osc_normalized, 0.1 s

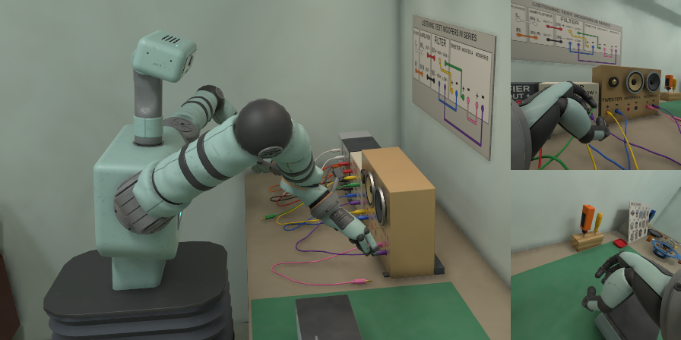R 493 -178 995, 38 25 -89, 45 -89 -6, 12, tips 14 23 90, 14 56 92, 5 37 62. L 431 444 921, 28 -82 -49, -89 -3 -46, 11, tips 14 -23 91, 14 -56 92, 6 -37 62. Base. Camera 288 -1239 1562, -1 94 -33, 100 -2 -9

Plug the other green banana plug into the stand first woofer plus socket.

[0.000, 0.000, 0.000, 0.000, 0.000, 0.000, 0.71, 0.000, 0.000, 0.000, 0.000, 0.000, 0.000, 0.000, 0.000, 0.000, -0.032, 0.008, -0.022, 0.027, 0.023, -0.105, 0.71, 0.000, 0.000, 0.000, 0.000, 0.000, 0.000, 0.000, 0.000, 0.000, 0.000, 0.000, 0.000]
